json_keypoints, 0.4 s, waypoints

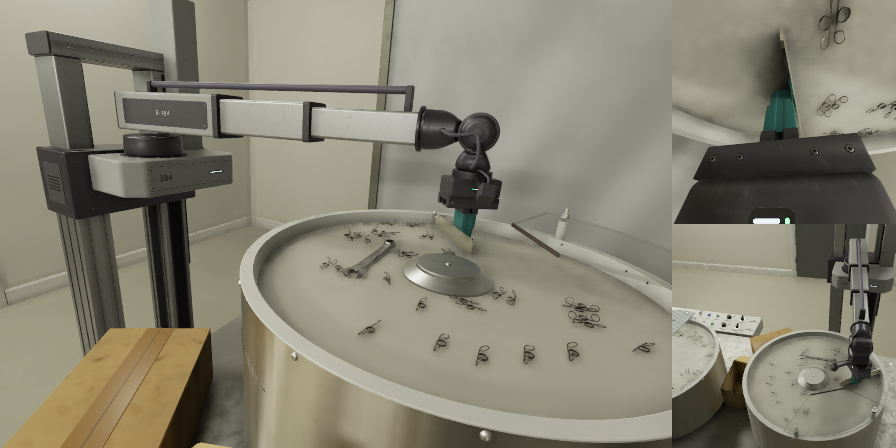R 847 100 270, 0 0 -100, -83 -56 0, 0. Camera 948 -576 463, -47 83 -29, 86 50 5
{"arm": {"points": [846.4, 100.8, 389.7, 855.1, 106.0, 269.7, 838.5, 94.7, 269.7]}}

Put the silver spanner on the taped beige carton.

{"arm": {"points": [849.7, 104.8, 432.2, 857.8, 109.9, 312.2, 841.4, 98.5, 312.3]}}
